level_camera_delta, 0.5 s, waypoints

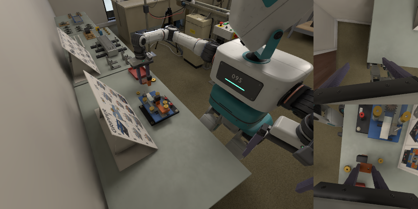R -109 586 761, 1 100 0, -86 0 -51, 44. L 303 444 154, 0 100 0, -70 0 71, 128. Base. Camera 651, -4 73 68, 100 5 0

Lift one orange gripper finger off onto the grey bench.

R498514512500500500490 L500500500 B500500500
